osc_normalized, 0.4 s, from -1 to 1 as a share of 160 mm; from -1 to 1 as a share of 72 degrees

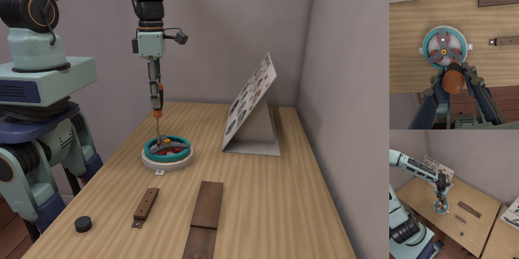R 348 32 213, 0 0 -100, 19 -98 0, 32. Base. Camera 600 -701 466, -17 89 -42, 98 19 -1

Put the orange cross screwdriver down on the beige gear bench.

[0.001, 0.001, 0.019, 0.000, 0.000, 0.000, 0.67, 0.000, 0.000, 0.000]
